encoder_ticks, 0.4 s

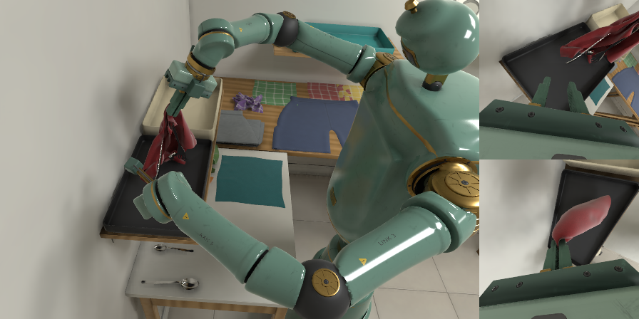R joints 108 15 -89 73 -126 93 95, 599 -40 549, 50 12 -86, -75 -44 -50, 3. L joints 83 38 -77 74 123 -66 1, 611 136 432, 32 -63 -70, -76 -62 21, 34. Torso joints 504. Base. Camera 428 645 1028, 0 -74 -68, -100 -4 5
3278,2220,1035,2883,613,3103,3123,3,2996,2476,1173,2891,3449,1293,2062,34,504,0,0,2048

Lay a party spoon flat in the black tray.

3278,2220,1035,2884,612,3103,3124,3,2988,2445,1206,2867,3448,1257,1906,34,504,0,0,2048
